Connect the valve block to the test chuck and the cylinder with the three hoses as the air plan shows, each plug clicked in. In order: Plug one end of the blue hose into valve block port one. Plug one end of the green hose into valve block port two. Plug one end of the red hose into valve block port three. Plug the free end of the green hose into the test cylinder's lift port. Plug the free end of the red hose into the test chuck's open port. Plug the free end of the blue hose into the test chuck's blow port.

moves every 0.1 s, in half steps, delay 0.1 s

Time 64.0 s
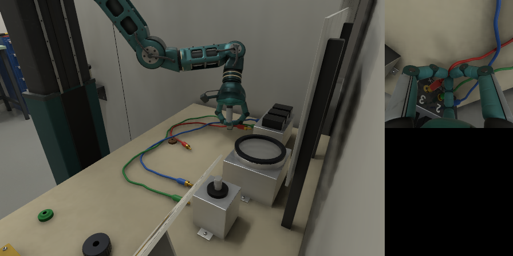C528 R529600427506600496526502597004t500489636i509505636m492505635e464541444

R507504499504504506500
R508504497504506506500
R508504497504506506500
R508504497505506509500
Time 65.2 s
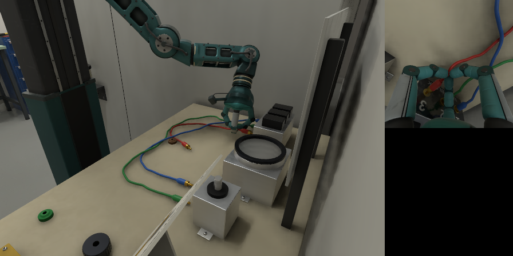C528 R533603426497600501532500595004t500489636i509505636m492505635e476532442

R513504495
R515498491i481489482m518490484
R517494488
R502502501
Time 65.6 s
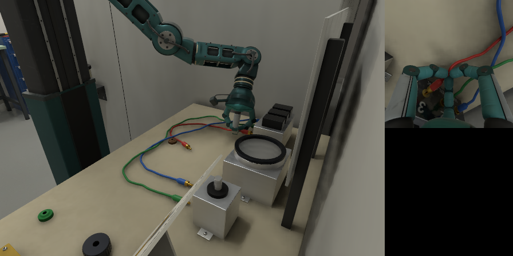C528 R534604426496600502532500595004t500489636i509505636m492504635e479530442

hold
R503500497500500500500
hold
hold
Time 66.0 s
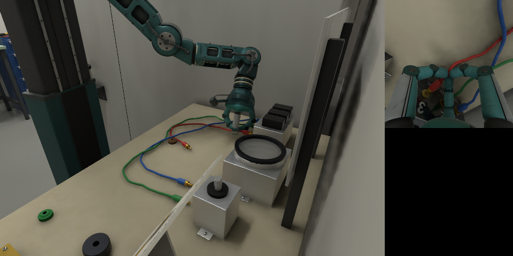C528 R534605426496600502532500595004t500489636i509505636m492505635e478531442

hold
R504498500
R505500498
R508500497
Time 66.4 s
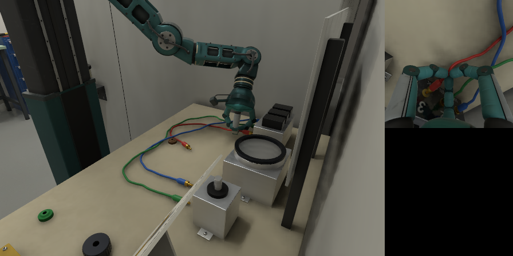C528 R534605427496600502532500595004t500489636i509505636m492505635e478530442

R509500495
hold
R507500494
R508498493
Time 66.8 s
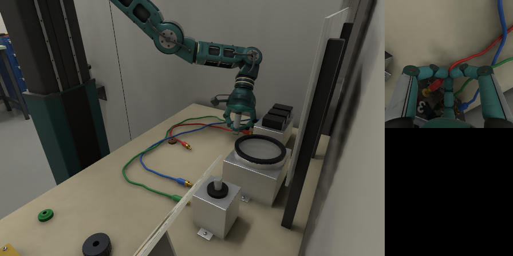C528 R535605426496600502532500595004t500489636i509505636m492504635e479529442

R501502498
R502500501
hold
hold
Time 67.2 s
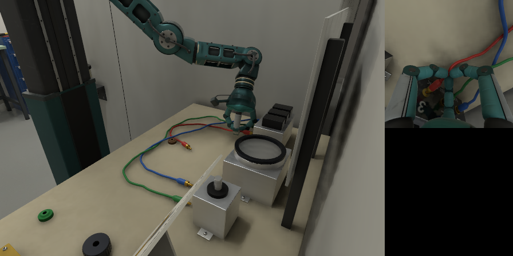C528 R535605426497600501532500595004t500489636i509505636m492505635e479529442

R501500498
hold
hold
R504498495496500494500
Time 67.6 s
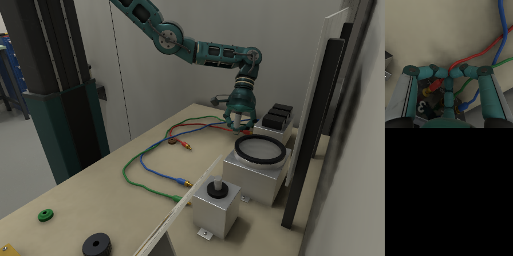C528 R535605426497600501532500595004t500489636i509505636m492505635e479529442

R510498493492500488500
R516498490489500482500
R521500488488500479500
R527498484489500482500
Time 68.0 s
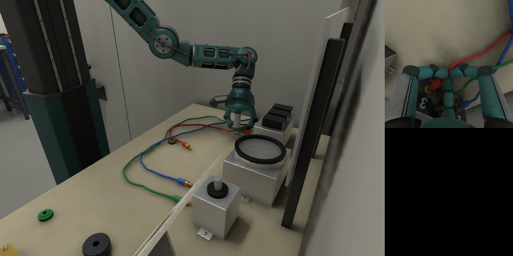C528 R536605425507600494532503595004t500489636i509505636m492504635e474534444

R530498483491500485500
R532498482
R530500483498500495500
R530496483
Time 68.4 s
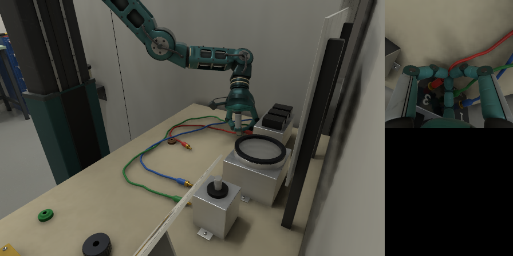C528 R538605424513599491533505594004t500489636i509505636m492504634e473534444

R532494484
R532494484
Rt500515489
R524494487
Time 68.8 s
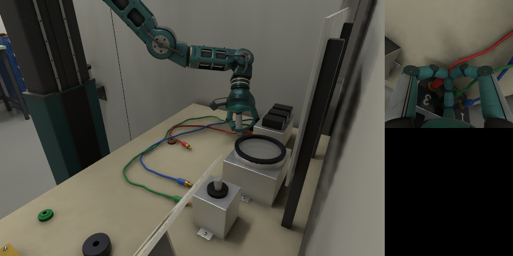C528 R539605424513599490533505594004t500489636i509505637m492504634e474534444

R514494493
R507494499
R499496502
R496496505
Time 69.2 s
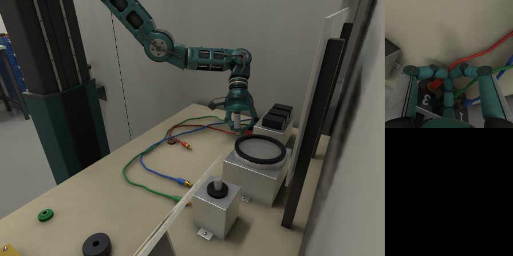C528 R537605424514598490533505594004t500489636i509505636m492504635e470537444

R496496505
R497498503
R498498504
R498500504
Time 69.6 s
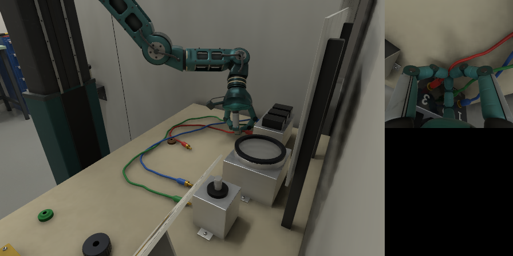C528 R537604425515598490533504594004t500489636i509505636m492505635e469538444

hold
hold
hold
R500500500t500513490i484491485m515491487
R501502498t500504495i493496492m505497494
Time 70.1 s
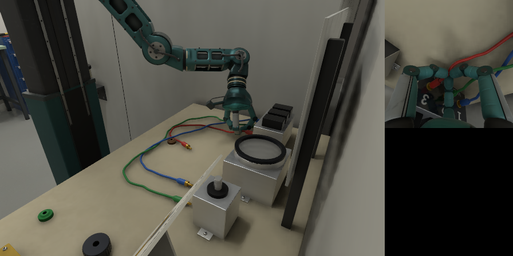C528 R537605425514598490533504594004t500489636i509505636m492505635e469537445

R503500499t500494499i504502498m494503500
R502496501t500498501i502501500m496502502
R499486502t500493502i507504502m491505503
R494478499t500495501m495503502
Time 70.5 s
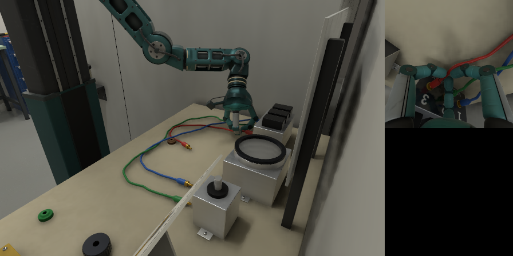C528 R537604425514598490533504594011t500485636i511507635m488507636e469538445

R487468490t500493500i509505501m494503500
R478462477501502503500t500497500i504502500
R460462453503504503500
R444468435503504503500
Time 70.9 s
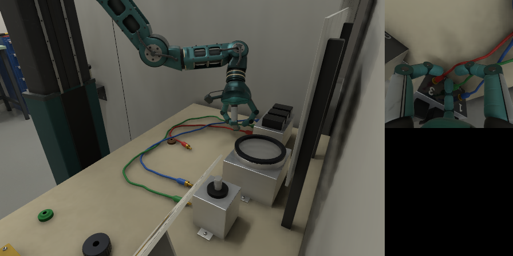C528 R533597422514599491534504594026t500478637i519511637m482510636e464541442

R434478424502504505500
R430486422502504505500i499500500
R430494422502504505500
R430498422503504503500
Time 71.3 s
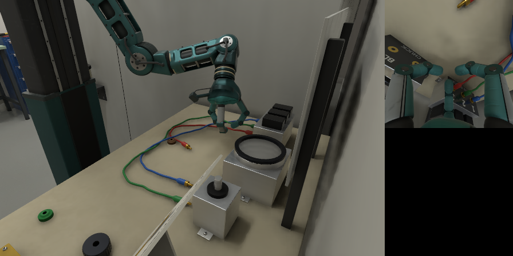C528 R519592406510599493536503593027t500478637i519511637m482511636e454546436

R431500420503504503500
R430502422502504505500
R432506423502504505500
R430510422503504503500
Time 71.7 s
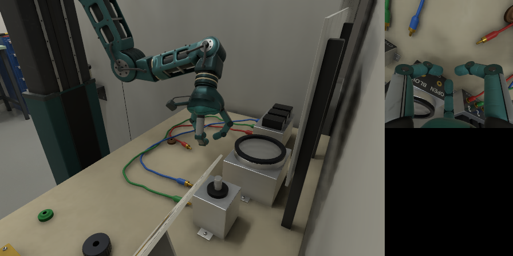C528 R504593389507600495539502592026t500478637i518511637m482511636e445549431

R432516423501504503500
R432520423500504504500
R434526424502504505500
R437530427503504503500
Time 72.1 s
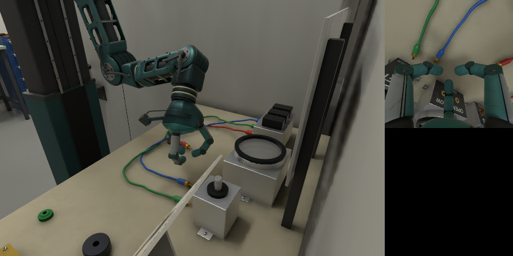C528 R489596372505600497541501591026t500478637i518511637m482511636e440549427

R446536440501504503500
R461538456501502503500
R477534474
R489528486499502502500
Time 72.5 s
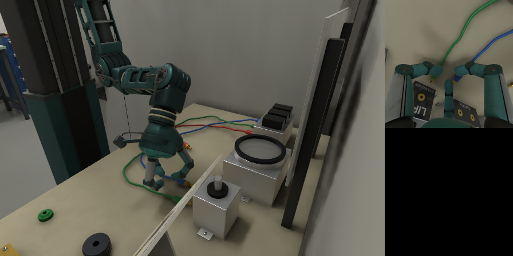C528 R478604360503600500543499590026t500478637i518511637m482511636e438549423

R495520496
R499510497
hold
hold
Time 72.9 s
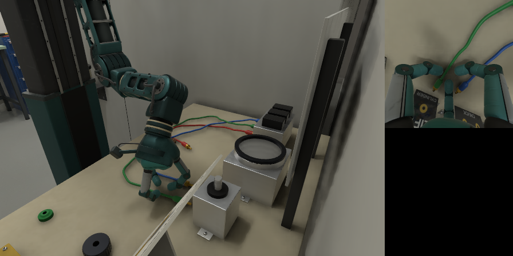C528 R477608359502600499544500590026t500478637i518511637m482511636e438549423

hold
R502500501
R507500499
R511500496
R511502494
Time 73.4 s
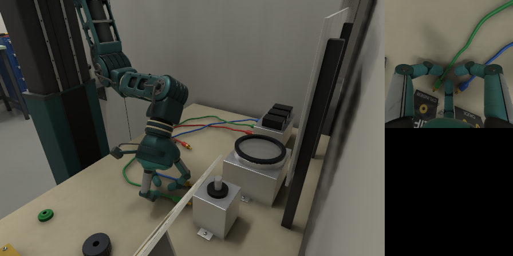C528 R478608359502600499544500590026t500478637i518511637m482511636e439549422

R511502494499500502500
R508504497
R504510500
R503512499
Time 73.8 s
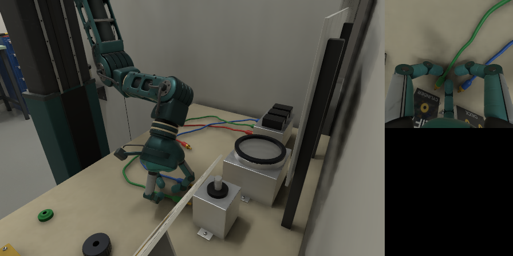C528 R480609358501600499544501590026t500478637i518511637m482511636e441548421

R500510500
R500508500
R500508500
R500508500
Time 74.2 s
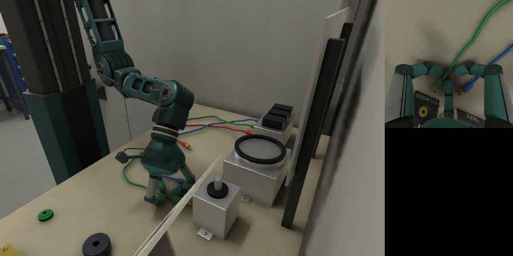C528 R480611358501600499544501590026t500478637i518511637m482511636e441548421

R500508500
R500506500
R500504500
hold
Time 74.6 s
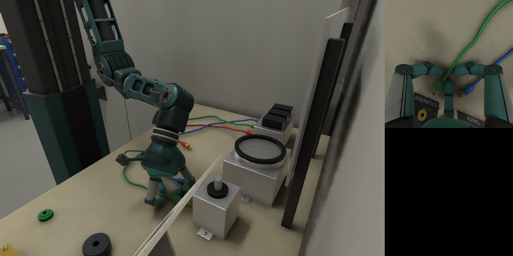C528 R480612358501600499544501590026t500479637i518511636m482511636e441548421

Rt500501500
Rt500505500i496498500m504498500
hold
Rt500504500i496498500m504498500
